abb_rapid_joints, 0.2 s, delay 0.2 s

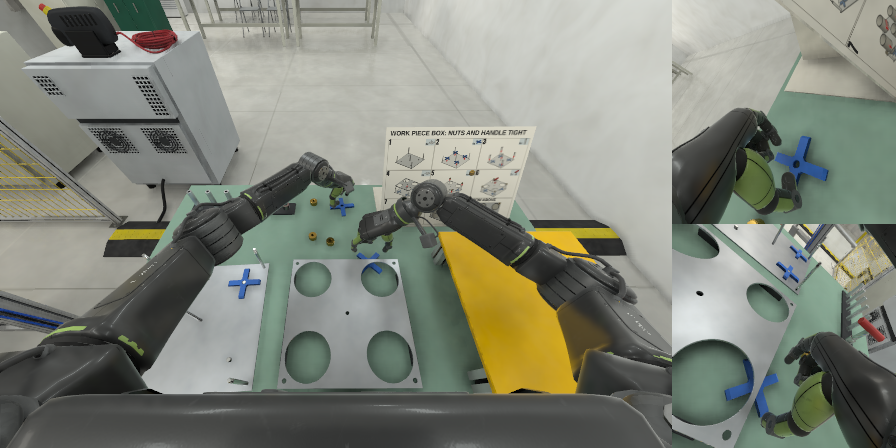R joints 49 40 -59 98 87 -68 -46, 433 -97 51, 0 1 -100, -1 100 1, 47, tips 15 5 123, 15 90 124, 6 43 74, -10 40 66, -21 39 60. L joints 64 5 -68 48 58 -49 1, 641 -22 31, -1 -1 -100, -79 62 0, 23, tips 16 -21 107, 17 -73 107, 6 -44 74, -10 -40 66, -21 -39 59. Torso joints 428. Base. Head 0 52. Camera 100 -1 590, 62 0 -79, 0 -100 0
T_ROB_R: MoveAbsJ [49.2,40.0,-59.3,98.3,86.6,-67.9,-46.2], vmax, fine, tool0;
T_ROB_R: g_MoveTo 46.8;
T_ROB_R: Set_thumb [15.1,4.6,123.1];
T_ROB_R: Set_index [14.9,89.6,123.8];
T_ROB_R: Set_middle [6.1,43.2,74.3];
T_ROB_R: Set_ring [-9.7,40.2,65.7];
T_ROB_R: Set_little [-21.4,39.3,59.7];
T_ROB_L: MoveAbsJ [64.3,5.1,-67.7,48.4,58.2,-49.4,1.3], vmax, fine, tool0;
T_ROB_L: g_MoveTo 22.6;
T_ROB_L: Set_thumb [16.4,-20.8,106.6];
T_ROB_L: Set_index [16.5,-73.0,107.4];
T_ROB_L: Set_middle [6.4,-43.7,74.3];
T_ROB_L: Set_ring [-9.8,-40.3,66.1];
T_ROB_L: Set_little [-21.1,-39.4,59.1];
Set_torso [427.8];
Set_base [0.0,0.0,0.0];
Set_head [0.0,51.7];

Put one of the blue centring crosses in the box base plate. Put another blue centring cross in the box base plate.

T_ROB_R: MoveAbsJ [46.8,39.3,-60.1,96.5,85.3,-65.8,-47.6], vmax, fine, tool0;
T_ROB_R: g_MoveTo 43.6;
T_ROB_R: Set_thumb [15.2,7.1,121.1];
T_ROB_R: Set_index [14.9,86.0,121.6];
T_ROB_R: Set_middle [6.1,44.2,74.2];
T_ROB_R: Set_ring [-9.8,40.2,65.9];
T_ROB_R: Set_little [-21.0,39.0,59.8];
T_ROB_L: g_MoveTo 23.1;
T_ROB_L: Set_thumb [16.3,-20.3,106.6];
T_ROB_L: Set_index [16.2,-73.0,107.3];
T_ROB_L: Set_middle [6.4,-43.5,74.1];
T_ROB_L: Set_ring [-9.9,-40.3,65.4];
T_ROB_L: Set_little [-20.8,-39.5,59.3];
